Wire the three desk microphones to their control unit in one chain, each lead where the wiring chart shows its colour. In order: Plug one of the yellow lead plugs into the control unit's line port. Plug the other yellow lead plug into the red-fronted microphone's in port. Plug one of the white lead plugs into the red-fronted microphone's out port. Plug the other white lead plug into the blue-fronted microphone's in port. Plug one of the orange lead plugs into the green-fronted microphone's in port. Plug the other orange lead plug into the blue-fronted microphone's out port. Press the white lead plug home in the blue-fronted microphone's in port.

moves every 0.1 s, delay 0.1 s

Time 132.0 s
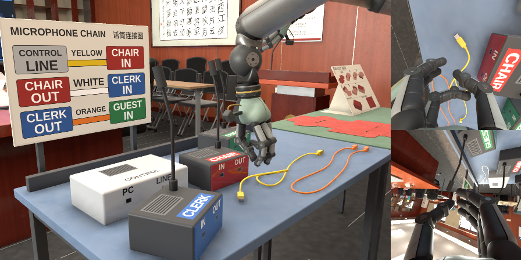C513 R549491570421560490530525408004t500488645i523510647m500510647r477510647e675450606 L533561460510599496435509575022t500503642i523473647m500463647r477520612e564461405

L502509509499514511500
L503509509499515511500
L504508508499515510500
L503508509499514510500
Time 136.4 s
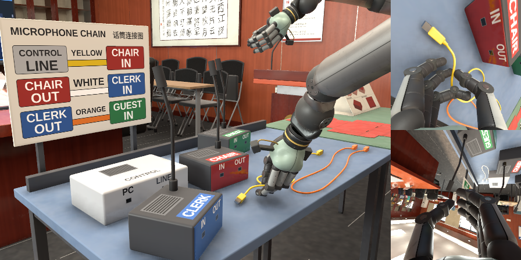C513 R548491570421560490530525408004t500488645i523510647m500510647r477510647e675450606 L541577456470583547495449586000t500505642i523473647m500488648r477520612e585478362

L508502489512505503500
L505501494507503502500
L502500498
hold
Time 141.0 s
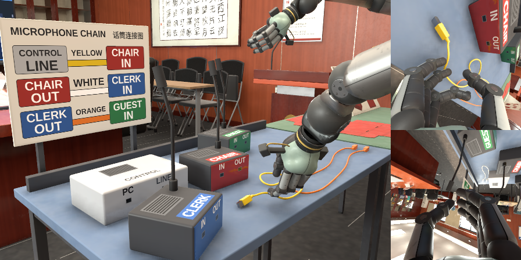C513 R548492570421560490530525408004t500488645i523510647m500510647r477510647e675450606 L546571446479580557494441580021t500523645i523473647m500484647r477520612e600479349

L504488505492487492500
L504489504491488491500
L504488505491488492500
L504489506492489492500
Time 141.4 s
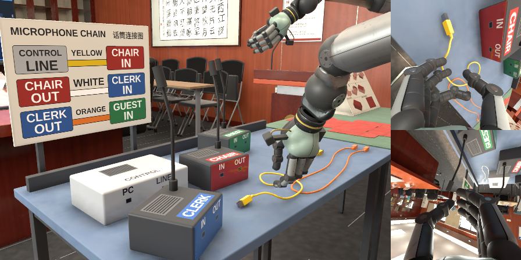C513 R548492570421560490530525408004t500488645i523510647m500510647r477510647e675450606 L547566447480588542471453584021t500523645i523473647m500484647r477520612e594477354

L503491505494491494500
L502493503495493495500
L502496502497496497500
L501498501
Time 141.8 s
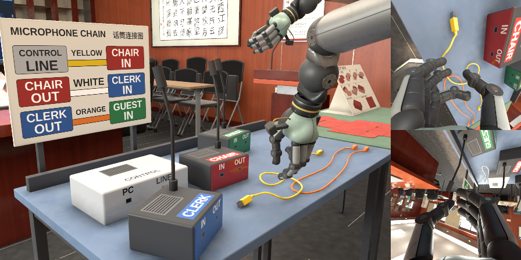C513 R548492570421560490530525408004t500488645i523510647m500510647r477510647e675450606 L548563449483594531456465582021t500523645i523473647m500484647r477520612e587475360

hold
hold
hold
L500500500500497500500
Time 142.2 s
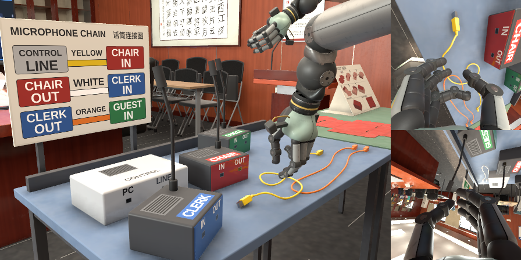C513 R548491570421560490530525408004t500488645i523510647m500510647r477510647e675450606 L548562449484594530454466582021t500523645i523473647m500484647r477520612e586474361

L499500500499493499500
L497499500499489498500
L496498500500486497500
L495498499500483496500
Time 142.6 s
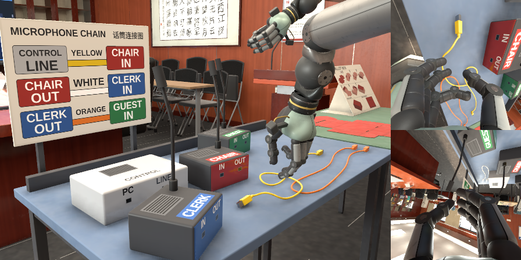C513 R548492570421560490530525408004t500488645i523510647m500510647r477510647e675450606 L547563449482595527444468576021t500523645i523473647m500484647r477520612e584474362

L495497499499482496500e491494511
L495497499499482497500
L495496499499482497500
L495497499499482496500
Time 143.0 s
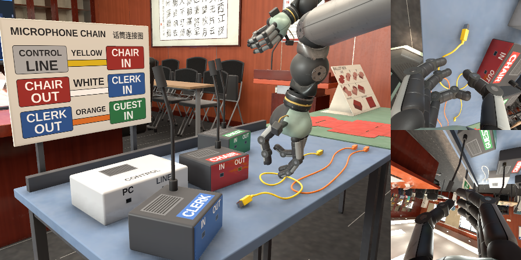C513 R548492570421560490530525408004t500488645i523510647m500510647r477510647e675450606 L544562449481596522426472561021t500523645i523473647m500484647r477520612e582473366

L495498499499481496500
L494498500499481496500
L495497501499482496500
L495497500499482497500
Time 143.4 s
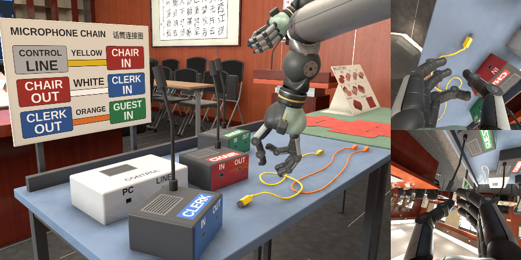C513 R548491570421560490530525408004t500488645i523510647m500510647r477510647e675450606 L541561448482597515409478535021t500523645i523473647m500484647r477520612e578472370

L495497499499482497500
L495497500499482496500
L495497500499482496500
L495498499500481497500
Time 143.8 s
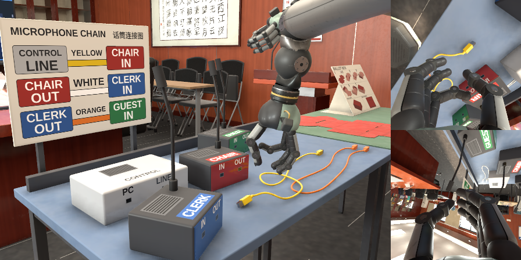C513 R548492570421560490530525408004t500488645i523510647m500510647r477510647e675450606 L539560448485598509402484509021t500523645i523473647m500484647r477520612e575471375

L496499498501481497500e496496506
L497500497502482498500
L498501497503482499500
L499501497503482499500
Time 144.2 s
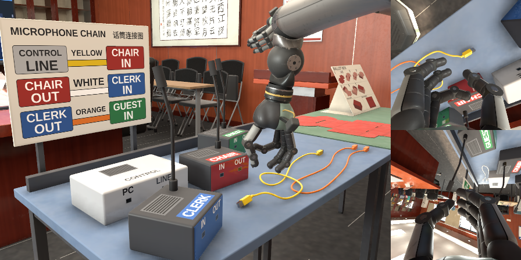C513 R548492570421560490530525408004t500488645i523510647m500510647r477510647e675450606 L537560447486599507403488480021t500523645i523473647m500484647r477520612e573470377

L498500497503482499500
L498500496504481498500
L499500496504481498500
L498499496503482499500
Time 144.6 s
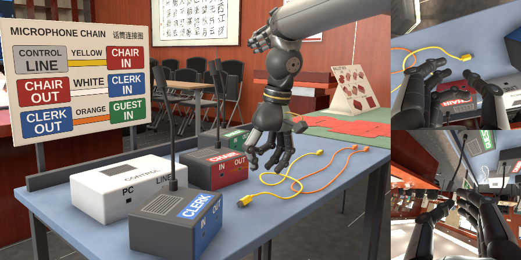C513 R548492570421560490530525408004t500488645i523510647m500510647r477510647e675450606 L536561446487599508412492453021t500523645i523473647m500484647r477520612e574471376

L498499496503482499500
L498500496503482498500
L498500496503481498500
L499500496504481499500
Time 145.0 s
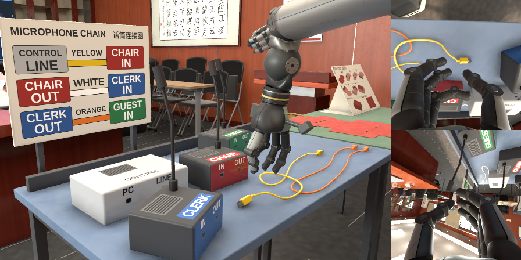C513 R548492570421560490530525408004t500488645i523510647m500510647r477510647e675450606 L534561444487599509428497431021t500523645i523473647m500484647r477520612e575472374

L499500496504482499500
L499500496503482499500
L499500497503482499500e500499501
L499501498502482501500
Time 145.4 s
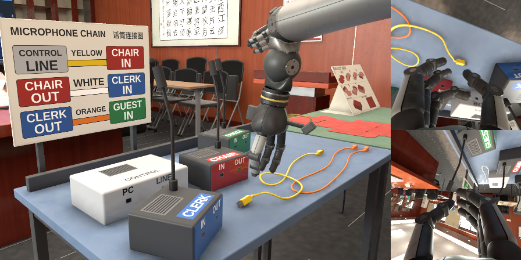C513 R548491570421560490530525408004t500488645i523510647m500510647r477510647e675450606 L533562442486598510450502413021t500523645i523473647m500484647r477520612e576474372

L499502499502481502500
L500503500502481502500
L500502500501482502500
L500502500501482503500
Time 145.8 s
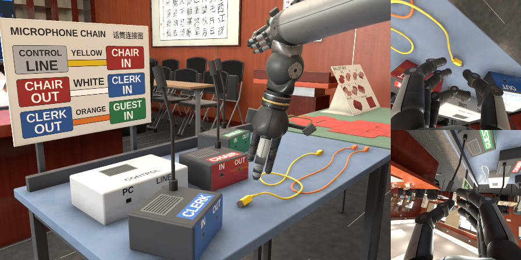C513 R548492570421560490530525408004t500488645i523510647m500510647r477510647e675450606 L532563442481598508477504403021t500523645i523473647m500484647r477520612e577474372

L500502500501482503500
L501502500501482503500
L501502500501481503500
L500503499501481502500
